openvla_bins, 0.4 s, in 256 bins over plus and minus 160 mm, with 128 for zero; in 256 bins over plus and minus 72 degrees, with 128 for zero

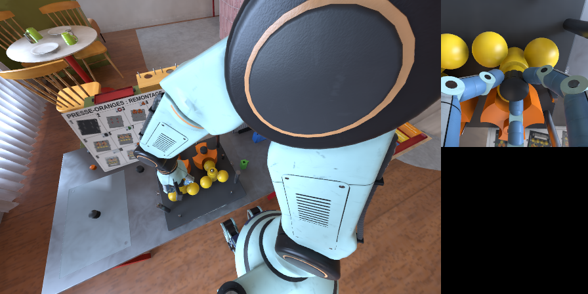R -159 137 573, 0 53 85, -100 -7 4, 28, tips 0 -22 146, 20 8 145, -18 13 145. Base. Camera 1489, 0 -53 -85

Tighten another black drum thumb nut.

128 128 128 128 148 160 25 128 128 128 128 130 128 127 126 128 128 128 128
